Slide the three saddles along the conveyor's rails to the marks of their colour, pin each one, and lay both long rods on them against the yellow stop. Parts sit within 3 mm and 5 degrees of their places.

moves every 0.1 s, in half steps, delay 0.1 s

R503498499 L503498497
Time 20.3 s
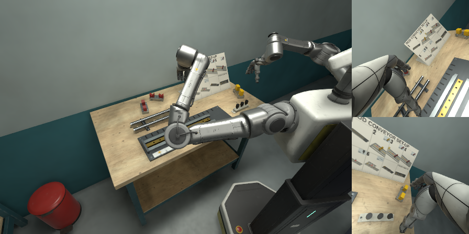C542 R624643508500600500489500599104t509490633i525612635m507613635r489613631e713600495 L510625457501600499510499401104t509510633i525388635m507387635r489387631e500631366

hold
Rr500489501
Rr499455493
R503498497i501500500r499436468
Rr500445443
Rr501474448
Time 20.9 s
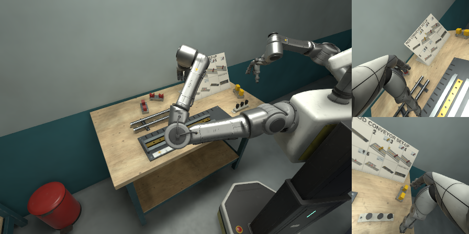C542 R624643508500600500489500599104t509490633i525612635m507613635r488569624e713600495 L510625457501600499510499401104t509510633i525388635m507387635r489387631e500631366

hold
hold
R502500501t500502501i500499500 L502498501
R503512509t501506501i500496501m500496500 L503498509500494500500
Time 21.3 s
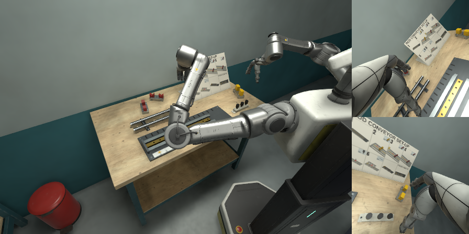C542 R624642508500600500489500599104t509490633i526612635m507613635r489543572e713600495 L510625457501600499510499401104t509510633i525388635m507387635r489387631e500631366

R503526524t501509501i500493501m500493500 L506500521500486500500
R507544542t502510500i500490500m500490500 L507504536500478500500
R511560558500498500500t501507500i500489500m500489500 L509508549502470501500
R511570569i500491499m500489500 L509510556502466501500
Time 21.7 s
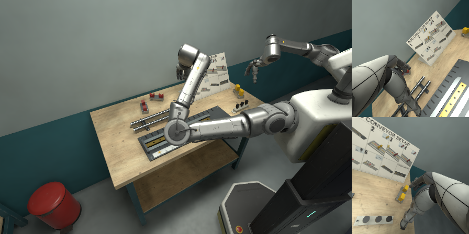C542 R625650515501600500489500599086t510501636i526602636m507604635r489543572e715606495 L511626463501600499522499402104t509510633i525388635m507387635r489387631e499624368

R510572573501498503500t500502499i500491500m500489500 L508510559501464503500
R509572570501498503500t501506500i500490500m500489500 L508510559502464501500
R510572568t501509500i500489500m500489500 L508508559502464501500
R507574557502498501500t502510500i500496500m500495500 L509508557502466501500
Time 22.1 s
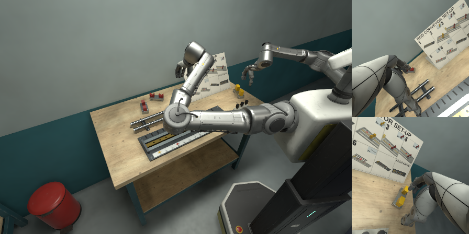C542 R626665530500600499488501599069t511505634i526590636m506590635r489543572e717615496 L512629476501600499546498411104t509510633i525388635m507387635r489387631e500606375

R504572541t502509500i500496500m500495500e494552500 L509506556504468501500
R503558522t500501500m500498500 L507504542504474501500e531394533
R502542507t500510499i499491499m500492499r500501498 L506502527502482501500e527420526
R502518501t500501500i500498500m500499500r500501500 L503500509e516454516
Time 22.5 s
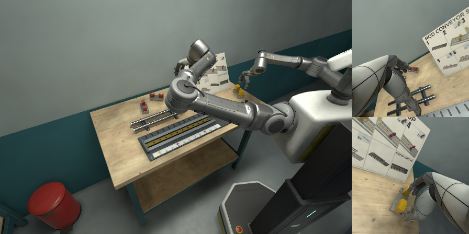C542 R627678538501600499487501599055t513514634i526585636m506585635r489543572e716622496 L513631486501600499562499422104t509510633i525388635m507387635r489387631e504589380

R502510494t501504500
Rr500500501
L503496499502500501500
hold
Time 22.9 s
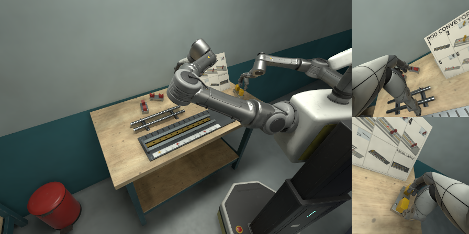C542 R626681538500600500487500599049t513518634i526583636m506583635r489544571e716623496 L513631488501600500565499424104t509510633i525388635m507387635r489387631e506584381

hold
hold
L504496495
R503496497 L504494493
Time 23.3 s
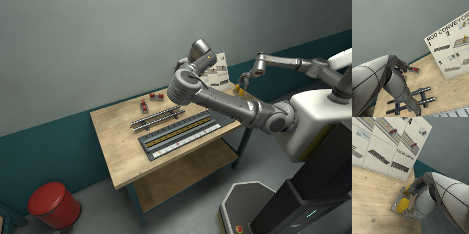C542 R627681538500600500487500599049t513518634i526583636m506583635r489544571e716623496 L513631488501600500565499424104t509510633i525388635m507387635r489387631e506584381

hold
hold
hold
R506510500
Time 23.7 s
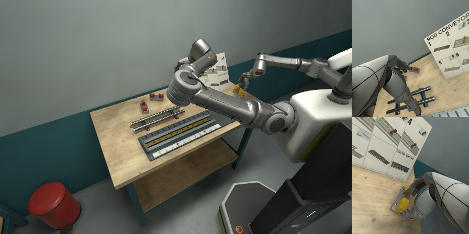C542 R627681538500600500487500599049t513518634i526583636m506583635r489544571e717623496 L514631488501600500565500424104t509510633i525388635m507387635r489387631e506585381

R508522501500498500500
R506534500
R503538499
R501534498e497530497
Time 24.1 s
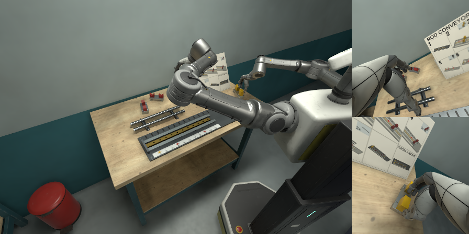C542 R628686538500600500486500599049t513518634i526583636m506583635r489544571e717625496 L514631488501600500565499424104t509510633i525388635m507387635r489387631e506585381

R503524497
R503512497
hold
hold
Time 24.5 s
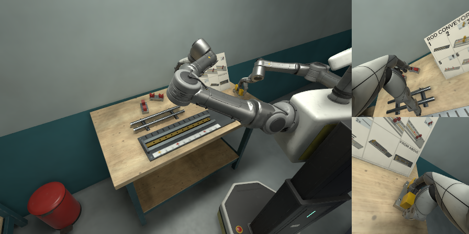C542 R628691538500600500486500599048t513518634i526583636m506583635r489544571e717629495 L514631488501600500565499424104t509510633i525388635m507387635r489387631e506585381

R501500498t500502500i500498500m501499500
Rt501506500i500494500m500495500
Rt501509500i500491500m500492500
R503498499t502511500i500489500m500489500
Rt501507500i500499500m500493500
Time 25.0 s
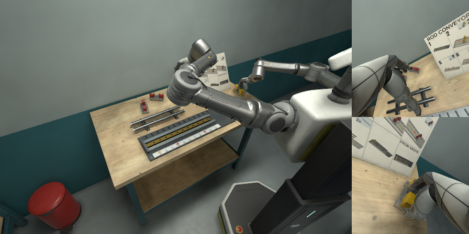C542 R627691538500600500486500599036t514524634i526577636m507577635r489544571e717629495 L514631488501600500565499424104t509510633i525388635m507387635r489387631e506585381

Rt500506499i499497499m500498499r500500499
Rt501519494i499492497m500494496r500500497
R503496499t503529489i498485495m499487494
R503478499t502529490r500500497
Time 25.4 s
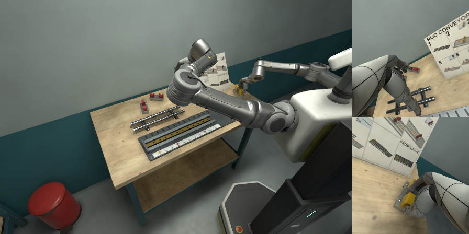C542 R628691538500600500486500599031t515528634i526575635m507575635r489544569e717629495 L514631488501600500565499424104t509510633i525388635m507387635r489387631e506585381

R503456497t503530489i498482495m499484494r500500497
R504432495t502529490r500500497 L503496497
R508416494t502529490r500500497
R525412489502502501500t502529490r500501497
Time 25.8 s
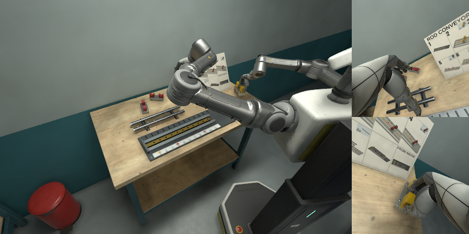C542 R628681538500600500486500599030t515528634i526574635m507575635r489544566e718625496 L514631488501600500565499424104t509510633i525388635m507387635r489387631e506585381

R545422483500506500500t502530489r500501497
R571446475500510500500t502530489r500501497
R591470466500512500500t502530489r500501497e573488488
R603488460500514500500t502530489
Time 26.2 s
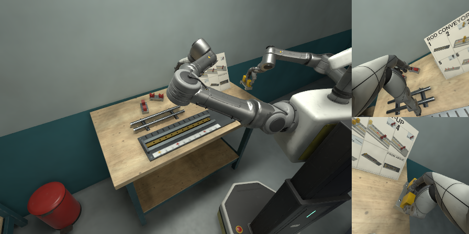C542 R641668533500600501492499600030t515528634i526574635m507575635r489545562e731615494 L514631488501600500565499424104t509510633i525388635m507387635r489387631e506585381

R606496459498516499500t502530489r500501498
R605498456498516499500t502530489r500501499
R603498453499516497500t502530489
R603496453501516498500t502530489
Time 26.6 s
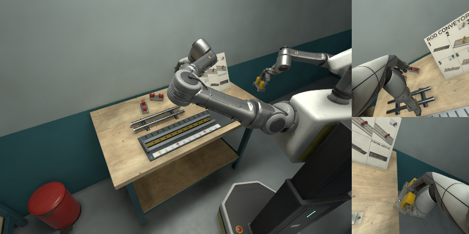C542 R662667524499600501503499600030t515528634i526574635m507575635r489546560e749614488 L514630488501600500565499424104t509510633i525388635m507387635r489387631e506585381

R605498456498516499500t502530489
R605500456498516499500t502530489
R605500456498516499500t502530489
R606500459501516498500t502530489
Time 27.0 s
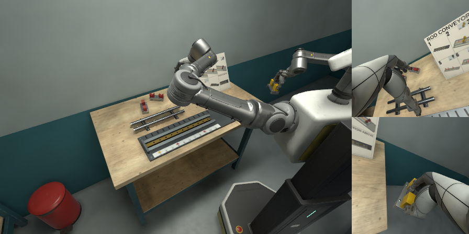C542 R681667516499600501513499599030t515528634i526574635m507575635r489547560e763612481 L514630488501600500565499424104t509510633i525388635m507387635r489387631e506585381

R608500459499514497500t502530489
R608500459498514499500t502530489
R606498459498516499500t502530489
R603498460501516498500t502530489
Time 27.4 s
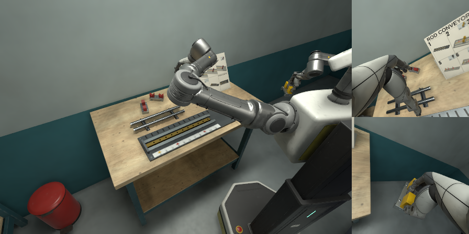C542 R705667507499600500525500597030t515528634i526574635m507575635r489547560e784607461 L514630488501600500565499424104t509510633i525388635m507387635r489387631e506585381

R596498462501514498500t502530489
R577498468500512500500t501530489
R551498479500508500500t501530490
R526498490t501530490
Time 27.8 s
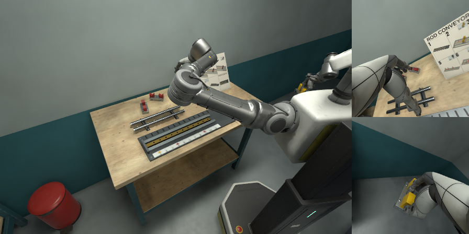C542 R721667501499600501532500595030t515528634i526574635m507575635r489547560e793604448 L514630488501600500565500424104t509510633i525388635m507387635r489387631e506585381

Rt501530489
Rt501530489i498483495
Rt501530489
Rt501530489
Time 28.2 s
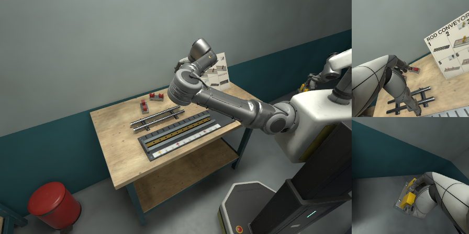C542 R723668501500600500533500594030t515528634i526574635m507575635r489547560e795602444 L514630488501600500565499424104t509510633i525388635m507387635r489387631e506585382

Rt501530489
Rt501530490m500484495
R499496497t501530490
Rt501530489
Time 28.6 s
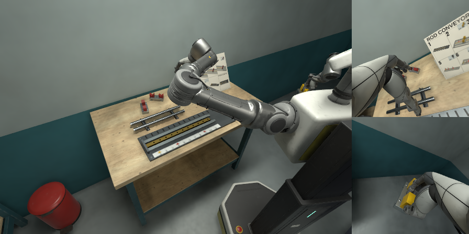C542 R723667501500600500533500594030t515528634i526574635m507575635r489547560e795602445 L514630488501600500565500424104t509510633i525388635m507387635r489387631e506585381

Rt501530490m499484494
Rt501530489 L501498496
Rt501530490
Rt501530490 B500501503
R501498498t501530490 B498504510
Rt501530489 B496507520
